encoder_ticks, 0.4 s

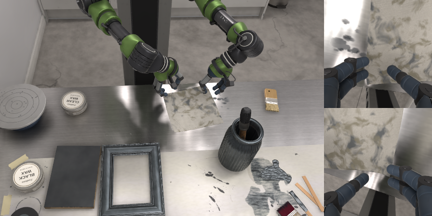R joints -30 1 92 49 -85 99, 375 77 56, -7 16 -98, 35 -92 -17, 29, tips 0 -23 146, 12 22 147, -12 23 147. L joints 22 -11 105 -132 100 -94, 384 237 53, 2 -14 -99, 20 -97 14, 28, tips 0 23 146, 12 -22 146, -12 -22 146. Torso joints 816. Camera 1099 -40 929, -59 8 -81, 8 100 4
1701,2056,3099,2610,1085,3172,29,0,-23,146,12,22,147,-12,23,147,2298,1918,3240,545,3188,973,28,0,23,146,12,-22,146,-12,-22,146,816

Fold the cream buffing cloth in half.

1570,2099,3051,2477,1209,3346,29,0,-23,146,12,22,147,-12,22,147,2125,2046,3111,470,3073,1082,28,0,23,145,12,-23,147,-12,-22,146,816
